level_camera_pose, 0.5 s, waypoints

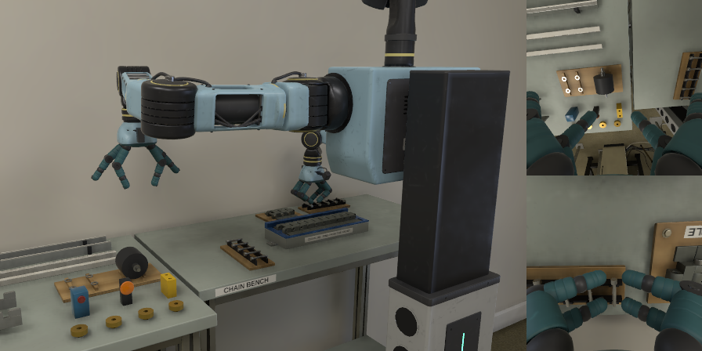R 162 455 1616, 1 100 0, -87 1 -50, 15, tips 19 -16 109, 19 16 109, -19 16 109, -19 -16 109. L -282 263 1131, 0 100 0, 90 0 43, 112, tips 19 92 115, 19 -91 115, -19 -32 131, -19 31 132. Base. Camera 483, 0 22 98, 100 -1 0
R540614654501600500413501450015t500500500i500500500m500500500r500500500 L430566533500600500590500543112t500500500i500500500m500500500r500500500 B500500500

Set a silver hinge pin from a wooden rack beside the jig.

R540619654501600500413501450015
